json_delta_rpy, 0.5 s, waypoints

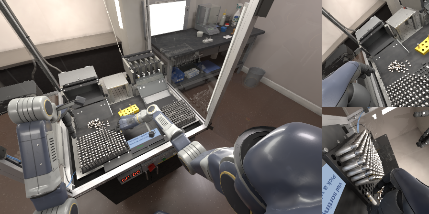R 618 -66 30, 47 32 -82, 0 93 36, 11, tips 15 28 124, 15 65 125, 6 44 74, -10 40 66, -22 39 60. L 581 114 240, 0 0 -100, -100 0 0, 96, tips 15 12 123, 21 -106 124, 4 -106 125, -13 -107 122, -28 -104 102. Camera 105 -39 708, 60 -33 -73, -48 -88 0

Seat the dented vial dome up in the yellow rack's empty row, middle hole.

{"right": {"position": {"x": 0.7, "y": 0.8, "z": -9.8}, "rotation": {"roll": 0.0, "pitch": 0.0, "yaw": -0.1}, "thumb": {"thumb_x": 0.1, "thumb_y": -0.1, "thumb_z": 0.0}, "index": {"index_x": 0.4, "index_y": 1.0, "index_z": 0.4}, "middle": {"middle_x": 0.8, "middle_y": 0.0, "middle_z": 0.3}, "ring": {"ring_x": -0.2, "ring_y": -0.2, "ring_z": -0.3}, "little": {"little_x": 0.1, "little_y": 0.4, "little_z": -0.7}}, "left": {"position": {"x": -0.1, "y": -0.4, "z": 0.0}, "rotation": {"roll": 0.0, "pitch": -0.1, "yaw": 0.0}}}
